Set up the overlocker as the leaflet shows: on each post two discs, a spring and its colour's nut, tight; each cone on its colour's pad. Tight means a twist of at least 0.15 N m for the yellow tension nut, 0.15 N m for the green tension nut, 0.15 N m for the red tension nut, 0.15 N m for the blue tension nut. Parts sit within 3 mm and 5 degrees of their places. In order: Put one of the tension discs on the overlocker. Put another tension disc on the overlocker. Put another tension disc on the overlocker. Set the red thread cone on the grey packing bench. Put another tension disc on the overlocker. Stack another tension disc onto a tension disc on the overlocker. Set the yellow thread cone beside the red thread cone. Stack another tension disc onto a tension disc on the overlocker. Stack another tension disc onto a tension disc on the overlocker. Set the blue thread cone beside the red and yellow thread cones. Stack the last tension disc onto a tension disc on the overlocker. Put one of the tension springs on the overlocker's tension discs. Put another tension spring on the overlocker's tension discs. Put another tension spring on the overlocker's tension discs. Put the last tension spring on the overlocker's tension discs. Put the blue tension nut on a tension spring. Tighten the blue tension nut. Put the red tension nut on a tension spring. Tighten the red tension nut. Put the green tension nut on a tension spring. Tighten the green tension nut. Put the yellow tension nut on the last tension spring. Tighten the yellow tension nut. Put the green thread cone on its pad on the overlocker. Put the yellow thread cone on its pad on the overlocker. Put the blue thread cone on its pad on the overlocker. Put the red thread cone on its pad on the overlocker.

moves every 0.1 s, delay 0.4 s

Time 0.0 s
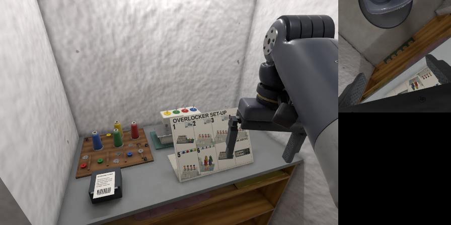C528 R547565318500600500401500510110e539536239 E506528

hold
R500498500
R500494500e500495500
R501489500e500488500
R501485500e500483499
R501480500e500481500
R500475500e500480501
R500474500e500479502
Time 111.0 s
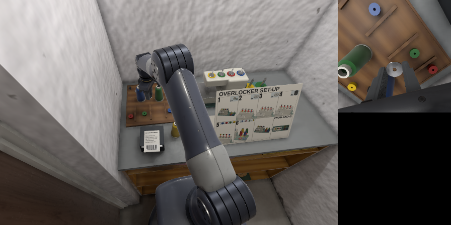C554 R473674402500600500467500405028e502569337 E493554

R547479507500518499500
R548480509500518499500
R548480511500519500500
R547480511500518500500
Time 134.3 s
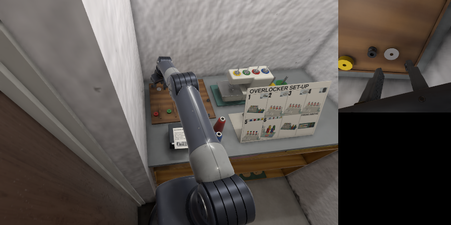C554 R480695444480594528419500442042e511606353 E493554

hold
R501502498
R501502498500500500460
R501502498499500500460
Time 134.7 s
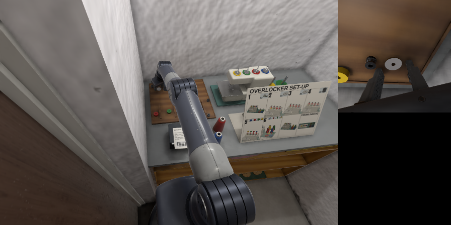C554 R480702445480594528419499442042e511613353 E493554

R500502498499500500460
hold
R499502498500500500500
hold
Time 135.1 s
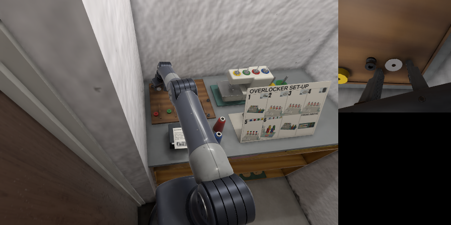C554 R480702445480594528419500442040e511613353 E493554

hold
hold
R500493498
R501483498
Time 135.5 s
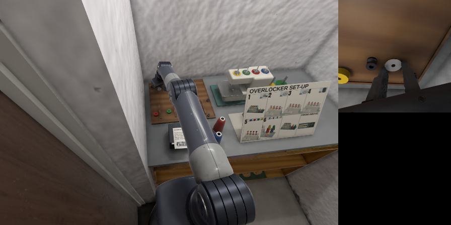C554 R480702445480594528419500442026e511614353 E493554

R508468499
R519461498500502500500
R531459497500504500500
R540461496499505500500
R546465496499505500500
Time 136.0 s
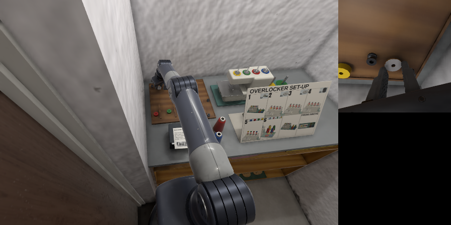C554 R481696445480594528419500442026e512607353 E493554

R548468496499505499500
R548471496500505499500
R549473497500506500500
R550475497499506500500
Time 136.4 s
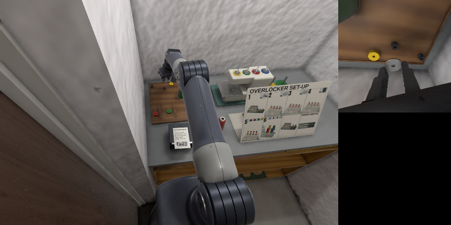C554 R495681444481594529415499447026e517592351 E493554

R551476496500506500500
R549478495500506500500
R548479495500506500500
R549479495500505499500
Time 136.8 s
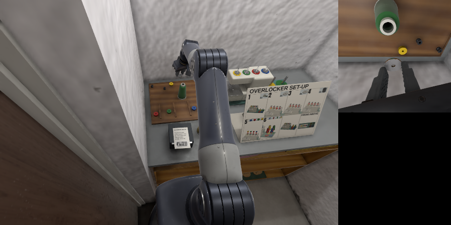C554 R516669443484594530411500454026e528580348 E493554

R550478494500505499500
R551478495500506500500
R551481495500506500500
R551484496500506500500
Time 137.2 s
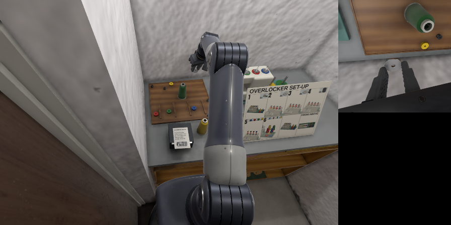C554 R538659441487594531407499462026e538573345 E493554

R553484497500506500500
R552486496500506500500
R552486495500506500500
R553488495501506500500
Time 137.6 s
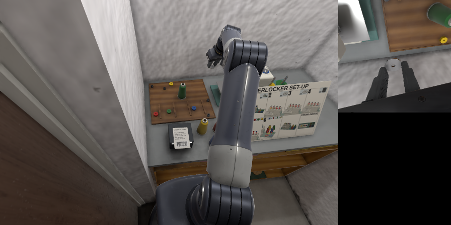C554 R560650440490594532405500470026e548570342 E493554

R553491495501505499500
R552495495500504499500
R547500495500503500500
R532508497
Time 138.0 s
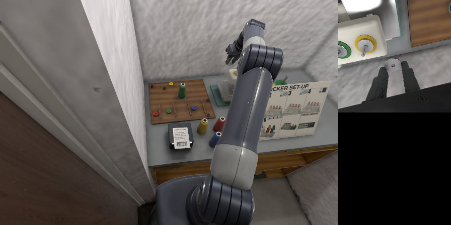C554 R586644438493594533402499480026e562574341 E493554

R514512498
R504508499
R500501499
hold
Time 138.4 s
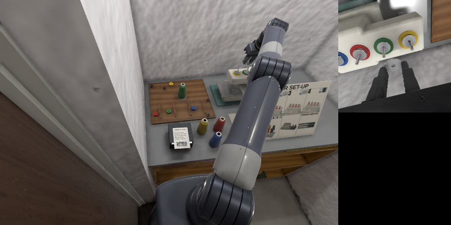C554 R605644437494594533401499485026e570582341 E493554

R499499499
R499499499500501500500
hold
R500499498
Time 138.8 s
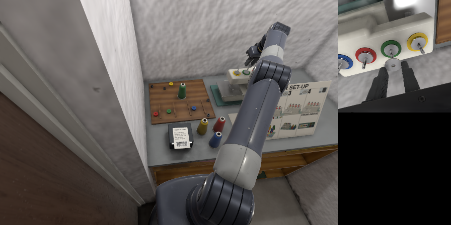C554 R607647437494594534401500485026e572586342 E493554

R500501498
R500502498
R500503498
R500502498
